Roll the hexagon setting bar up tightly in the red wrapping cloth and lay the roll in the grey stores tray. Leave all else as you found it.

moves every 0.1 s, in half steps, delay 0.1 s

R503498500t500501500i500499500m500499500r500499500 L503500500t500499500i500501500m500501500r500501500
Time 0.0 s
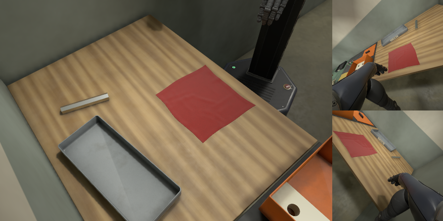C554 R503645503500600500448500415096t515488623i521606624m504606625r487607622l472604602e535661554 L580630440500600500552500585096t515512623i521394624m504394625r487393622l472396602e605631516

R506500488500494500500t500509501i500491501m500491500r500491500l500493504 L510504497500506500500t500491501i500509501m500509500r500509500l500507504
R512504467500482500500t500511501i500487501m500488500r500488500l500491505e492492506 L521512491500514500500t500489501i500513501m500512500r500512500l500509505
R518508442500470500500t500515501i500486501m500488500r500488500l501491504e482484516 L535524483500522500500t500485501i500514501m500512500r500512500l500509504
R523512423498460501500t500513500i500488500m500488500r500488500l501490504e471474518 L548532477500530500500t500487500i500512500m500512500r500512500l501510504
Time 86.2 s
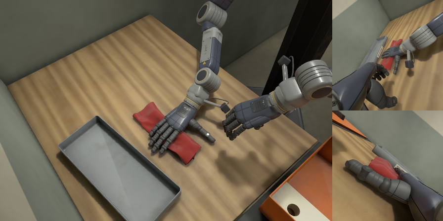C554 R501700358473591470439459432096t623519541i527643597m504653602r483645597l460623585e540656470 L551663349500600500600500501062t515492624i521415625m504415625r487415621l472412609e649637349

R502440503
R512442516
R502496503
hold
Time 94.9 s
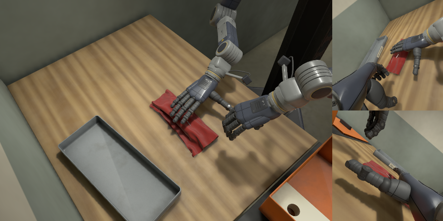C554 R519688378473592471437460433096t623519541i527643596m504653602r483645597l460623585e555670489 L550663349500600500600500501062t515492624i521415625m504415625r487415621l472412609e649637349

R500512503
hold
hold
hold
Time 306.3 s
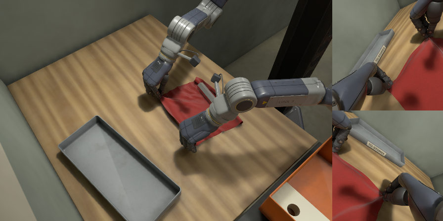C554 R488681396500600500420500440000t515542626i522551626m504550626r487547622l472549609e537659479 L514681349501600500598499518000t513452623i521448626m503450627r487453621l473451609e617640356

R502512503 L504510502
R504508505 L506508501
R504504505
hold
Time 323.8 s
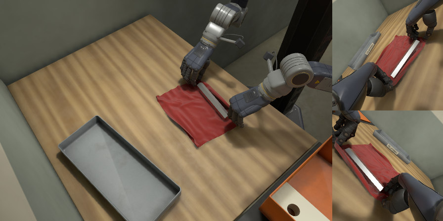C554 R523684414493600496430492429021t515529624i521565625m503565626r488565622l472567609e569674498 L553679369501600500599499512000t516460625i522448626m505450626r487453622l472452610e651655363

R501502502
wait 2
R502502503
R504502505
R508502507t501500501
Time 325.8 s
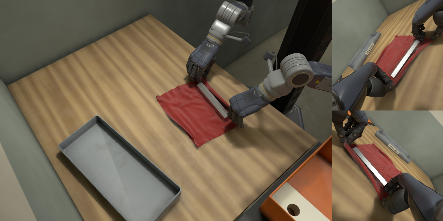C554 R528684417493600496430492429020t515530624i521565625m504564625r488565622l472567609e576675501 L553679369501600500599499512000t516460625i522448626m505450626r487453622l472452610e651655363

R501510502505500491500t500499500i500499500m500500501r500500499l501500500
R501510502505500491500m500500501r500502500l500502500
R498508501504500492500t500497501i500501500m500501500
hold
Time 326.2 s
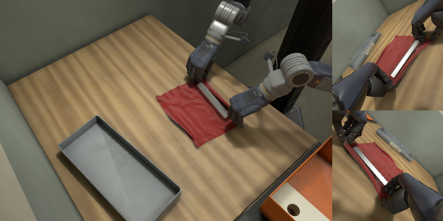C554 R528685417498600499429497429018t515531623i521564625m504564626r488563621l473565609e572675499 L553679369501600500599499512000t516460625i522448626m505450626r487453622l472452610e651655363

R501506502t501497502m500501500
hold
Rt501496501
Rt501496501
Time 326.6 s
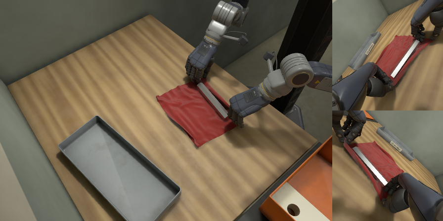C554 R528685417500600500429499429019t515531624i521564625m504564625r488565622l472567609e570675499 L553679369501600500599499512000t516460625i522448626m505450626r487453622l472452610e651655363

hold
Rt500503500i500495500m500495500r500494500l500494500
R501508502t500504500
Rt500505500i500495500m500495500r500494500l501494500
R497506500t501505500i500495500m500495500r500494500l501494500
Rt501500500i500495500m500495500r500494500l500494500
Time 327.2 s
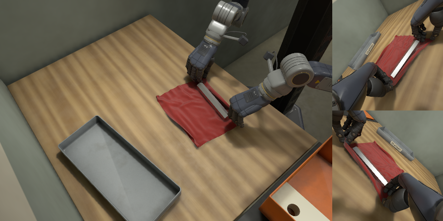C554 R528685417500600500429500429012t514533625i521560625m504560625r488559622l472561609e570675499 L553679369501600500599499512000t516460625i522448626m505450626r487453622l472452610e651655363

R497508500i500495500m500495500r500494500l500494500
R499506498i500494500m500495500r500494499l500494500
R499506498t500499500i500494500m500495500r500494500l500494500
Ri500494499m500494500r500495500
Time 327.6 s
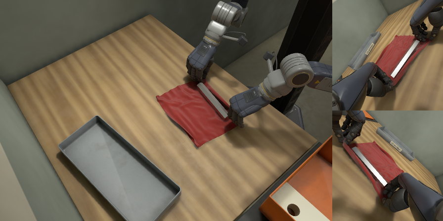C554 R527685417500600500429500429007t515532624i521554626m504554626r488552622l472554610e569674498 L553679369501600500599499512000t516460625i522448626m505450626r487453622l472452610e651655363

Ri500494499m500494500
Rt501508499i499496499m500498499
Rt502521493i498491496m500497497
Rt504533487i498485493m501493496
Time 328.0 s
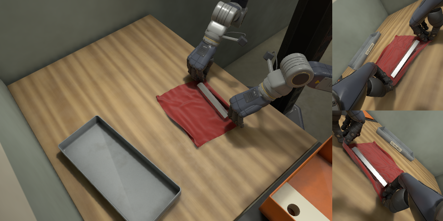C554 R527685417500600500429500429001t514532625i521548625m504548626r488547622l472550610e568674498 L553679369501600500599499512000t516460625i522448626m505450626r487453622l472452610e651655363

Rt504531485i498484492m501492496
R498504501
Ri498482491
Rt506525487m500493496
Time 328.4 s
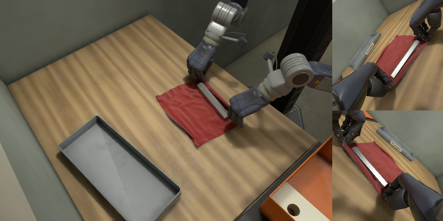C554 R527685416500600500429499429000t513544622i521547624m505546624r488547622l472549610e569674498 L553679369501600500599499512000t516460625i522448626m505450626r487453622l472452610e651655363

R501498502
R502494503
R501490504t505525487
R501484504500500500500
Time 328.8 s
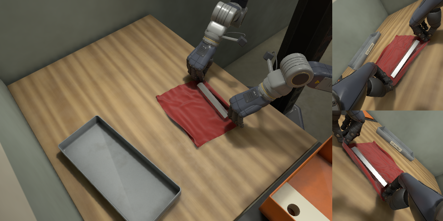C554 R527685417500600500429500429000t514544622i522547625m505547625r488547622l472549610e568674498 L553679369501600500599499512000t516460625i522448626m505450626r487453622l472452610e651655363

R500480503
R497480500
R496482498t505525487m500492495
R497488500
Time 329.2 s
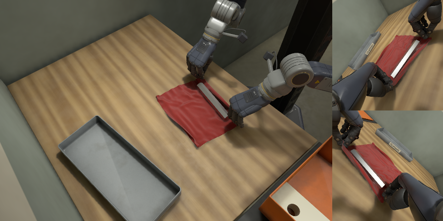C554 R527681417500600500429500429000t514544622i522547625m505547625r488547622l472549610e565674497 L553679369501600500599499512000t516460625i522448626m505450626r487453622l472452610e651655363

Ri497486492m500495496r500504500l500503500
Rt505521490i498489494m502497497
Rt505520491
R501500502500502500500t505520491m501495497l500502500
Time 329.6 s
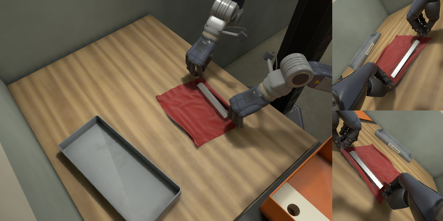C554 R526679417500600500429500429000t513546621i522548625m503548624r488550622l472551610e564673496 L553679369501600500599499512000t516460625i522448626m505450626r487453622l472452610e651655363

R500500500500506500500t504508495i501495498m500502499r500506500l499506500
R499500498498510501500t502488501i502512502m499511501r500514501l499512500
R497498500498514504500t502475502i502518501m499519502r500517501l500519500
R497498500497520505500t501474503i502520501m499516502r500511499
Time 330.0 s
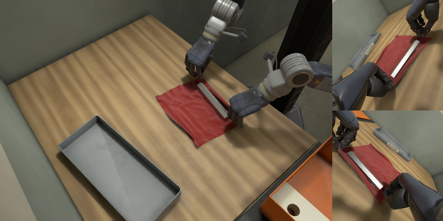C554 R526680416499600499426499432000t513546620i520553626m503552624r487556622l471558610e563673496 L553679369501600500599499512000t516460625i522448626m505450626r487453622l472452610e651655363

R496500498497522505500m500513500r500508499
R496500498497522505500t500494500i501506499r500505499l501504500
R499500498497518502500t500499500i500501499m501504499
R499500498497514502500t500500501i499500499m501501500
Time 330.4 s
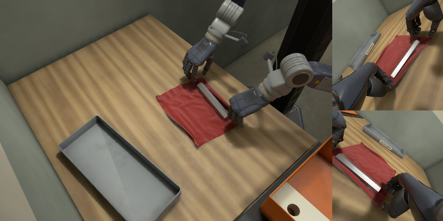C554 R525680415495600498417495445035t514521623i522572627m503571626r487570622l472573610e564673495 L553679369501600500599499512000t516460625i522448626m505450626r487453622l472452610e651655363

R497502500500510503500
R500504500t500501501
R500508500i500499500
R500512500t501501500
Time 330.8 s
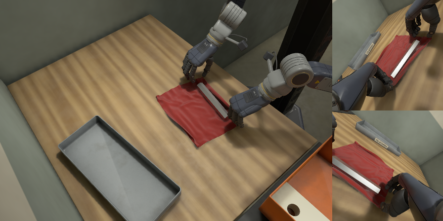C554 R524680415494600497413493452036t514521624i521572626m504572626r487572621l473574610e563673494 L553679369501600500599499512000t516460625i522448626m505450626r487453622l472452610e651655363

R501512502
R501510502
R501510502
R503510500
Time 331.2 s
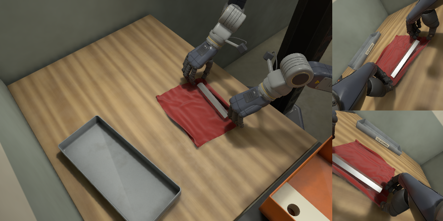C554 R524683415494600497413493452034t515522624i521571626m504572626r487572621l473574610e565674495 L553679369501600500599499512000t516460625i522448626m505450626r487453622l472452610e651655363

hold
hold
hold
R500502503
hold
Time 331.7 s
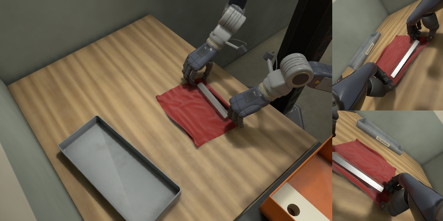C554 R524684414494600497413493451034t515522624i521571626m504572626r487572621l473574610e566674495 L553679369501600500599499512000t516460625i522448626m505450626r487453622l472452610e651655363

R501504502
hold
R502504503
R505504503
R509504505t500499501
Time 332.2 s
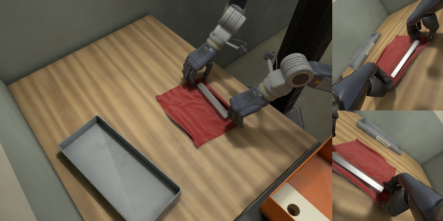C554 R524684415494600497413493452034t515523624i521571626m504572626r487572621l473574610e566674496 L553679369501600500599499512000t516460625i522448626m505450626r487453622l472452610e651655363

R512502509
R516502510
R516504510t500496501
R516506510t500495501
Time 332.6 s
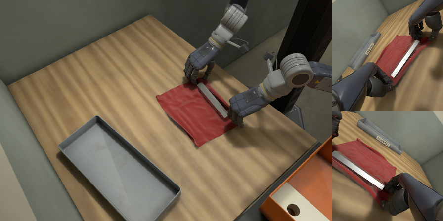C554 R526684416494600497413493452032t515525624i521571626m504572626r487572621l473574610e568674497 L553679369501600500599499512000t516460625i522448626m505450626r487453622l472452610e651655363

R515506509
R515506509500500500500t500493501
R513506507
Rt500492501
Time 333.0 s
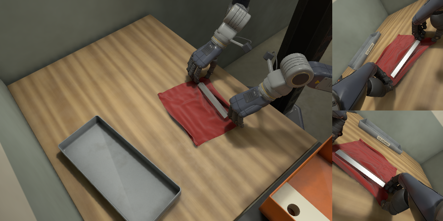C554 R529684417494600497413493452031t515526624i521572626m504572626r487572621l473574610e571675498 L553679369501600500599499512000t516460625i522448626m505450626r487453622l472452610e651655363

Rt500491501
hold
Rt499491501
Rt499491501
R504506502500500497500
R501508502502500493500
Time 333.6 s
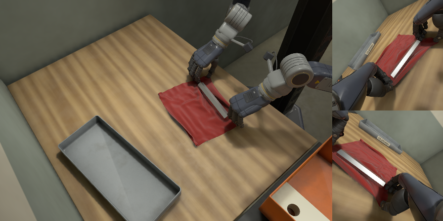C554 R529684417494600497413493452033t515524624i521571626m504572626r487572621l473574610e572675498 L553679369501600500599499512000t516460625i522448626m505450626r487453622l472452610e651655363

R498510501505500491500t499492501
R500510500507500492500
R501508502503500495500t499493500
R502506503
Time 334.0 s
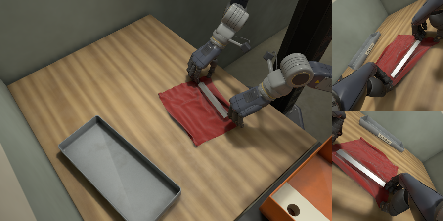C554 R529685417499600499412499452035t515521625i521571626m504572626r487572621l473574610e567674496 L553679369501600500599499512000t516460625i522448626m505450626r487453622l472452610e651655363

hold
hold
Rt500497500
Rt500503499i499497499m500498499r500494500l500493500
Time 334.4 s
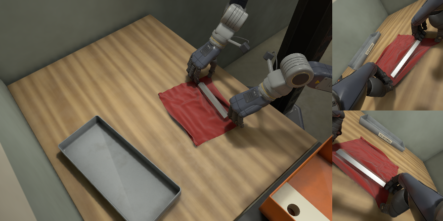C554 R529685417500600500412500452038t515519624i521571626m504572626r487572621l473574610e567674496 L553679369501600500599499512000t516460625i522448626m505450626r487453622l472452610e651655363

Rt501509499i499495499m500497499
Rt501519497i499490498m500495499
R500506500t502528492i500486496m500493498
R496506498t503529489i500485495m500491497r500497500l500498499
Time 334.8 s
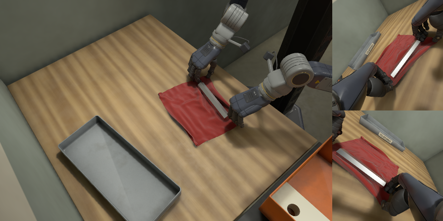C554 R529685417500600500412500452021t515530623i520564624m504568624r487566621l472567610e567674496 L553679369501600500599499512000t516460625i522448626m505450626r487453622l472452610e651655363

R496506498t502521491i500487496m500491498r500495500l500496499
R497504500t502512495m500493499r500495500l500496500
R498504501t502512496i499490498r500496500l500496500
R497506500502500499500t502514495i499488497m501495500r500496500l500496500
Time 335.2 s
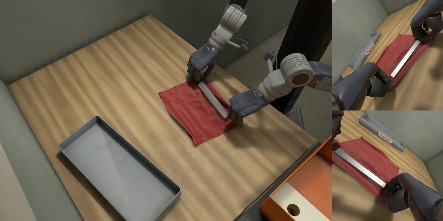C554 R528685417500600500412500452000t517544618i521557623m504559622r487561621l472563609e567674496 L553679369501600500599499512000t516460625i522448626m505450626r487453622l472452610e651655363

R496508498t502515494i499487496m501495499r500496500l500496500
R496510498t502517493i500486496m501494499r500496500l500496500
R496510498t502518492i500486495m500493498r500496500l500496500
R497508500i500485494
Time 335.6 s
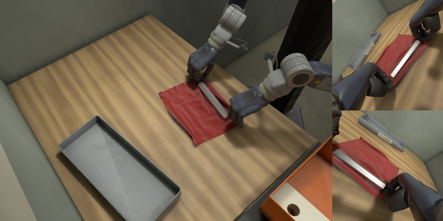C554 R527685416500600500412500452000t516544620i521556624m505557624r487556622l472558609e566674495 L553679369501600500599499512000t516460625i522448626m505450626r487453622l472452610e651655363

Rt502520491i499485494m500493498r500497500l500497500
hold
R503508500t503521490i498485494m500494498r500498500l500498500
Ri498484494r500498500l500498500
Rm500494497
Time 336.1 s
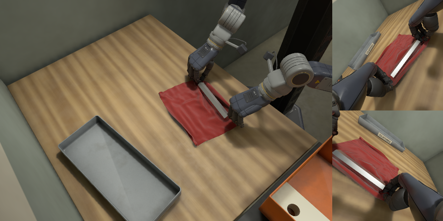C554 R527685416500600500412500452000t516544621i522556624m504554624r487553622l472554609e565674495 L553679369501600500599499512000t516460625i522448626m505450626r487453622l472452610e651655363

Rt503522489i497483493r500498500
Rm501496498l501499500
Ri497483493
Rm501496499r500499500l500499500
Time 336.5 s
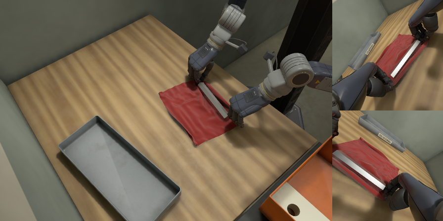C554 R527685415500600500412500452000t515545621i521556625m504551622r487551622l472553609e565674495 L553679369501600500599499512000t516460625i522448626m505450626r487453622l472452610e651655363

R500500503500500500500t504522489i499482493
R502498503m500495498l500499500
R502498506t503523488i496482492r500499500l500499500
R502492506t503523489i493484493m500494498l500498500
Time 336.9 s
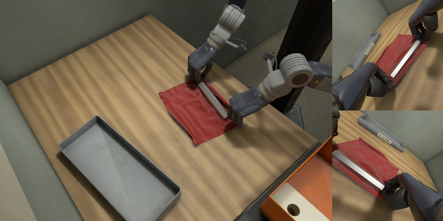C554 R527685416500600500412500452000t516546621i528553625m505551623r487550622l472552609e565674495 L553679369501600500599499512000t516460625i522448626m505450626r487453622l472452610e651655363

R500484503t502519491i492486494m500495498r500499500
R497480500t502514494i493488495m500496499r500499500
R493482498t502515493i494486494m500495498r500498500
R494486499i498484494l500499500
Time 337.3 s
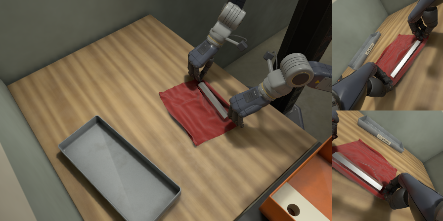C554 R526682416500600500412500452000t514546621i521556626m504552624r487549622l472550609e563673494 L553679369501600500599499512000t516460625i522448626m505450626r487453622l472452610e651655363

Rt504517492i498482493m501494497r500499500
Rt504518491
R501498502t504520490i497482492m501493497
Rt505521490i499480492
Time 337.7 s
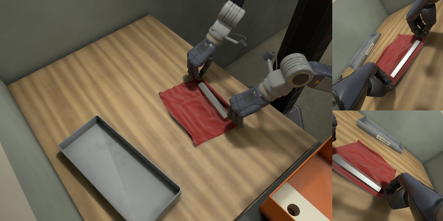C554 R526680416500600500412500452000t513546621i521555626m504552624r487547622l472549609e562673493 L553679369501600500599499512000t516460625i522448626m505450626r487453622l472452610e651655363

Rt505522489i500480491
Rt506523488i503479491m501492496
Rt506524488i503478491
R498498501t505524487i501477490 L500498500
